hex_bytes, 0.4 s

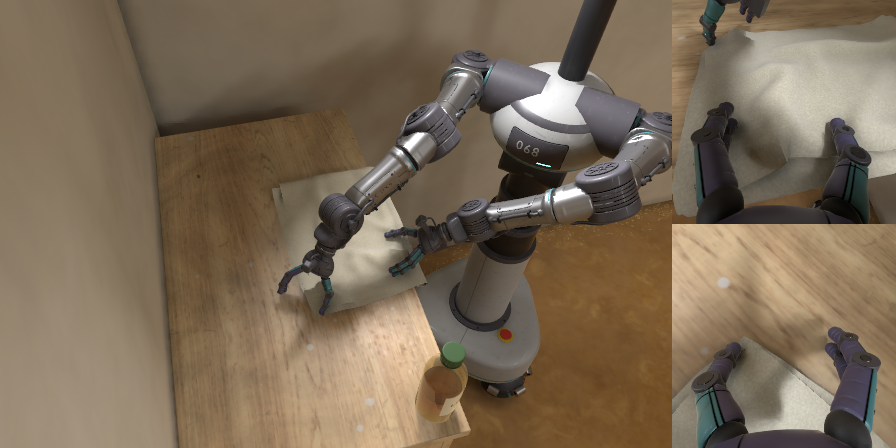R -56 894 537, -40 76 -51, -88 -15 46, 71, tips 0 -42 96, 8 41 97, -8 40 97. L 112 897 642, -88 47 -9, -6 7 100, 79, tips 0 45 97, 8 -45 97, -8 -44 97. Camera 1790, 0 78 62, 100 0 0

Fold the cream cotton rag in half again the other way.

7FE8037FF8008008002FC80080E8028008008008008008007FE7CB7FF8008008000008008227EB8008008008007EE7F5
